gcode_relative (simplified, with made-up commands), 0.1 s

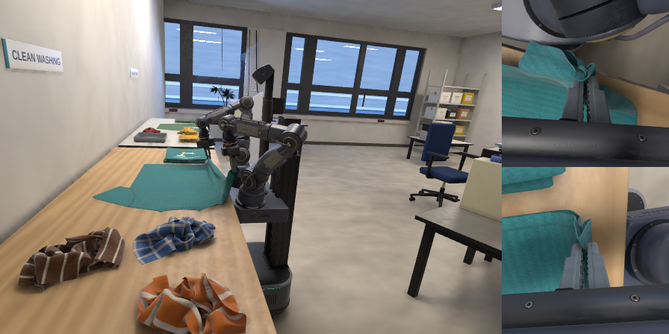R 260 -253 865, -23 0 -97, -97 0 23, 5. L 172 223 933, -17 -4 -98, -20 98 0, 3. Base. Camera 376 1491 1318, -21 -94 -28, -98 20 7

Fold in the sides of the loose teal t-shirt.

T1 G91 G1 X3.3 Y0.3 Z0.5 A0.0 B0.6 C0.0 S6.8
T2 G91 G1 X11.6 Y0.6 Z4.5 A-0.3 B1.2 C-1.9 S0.8
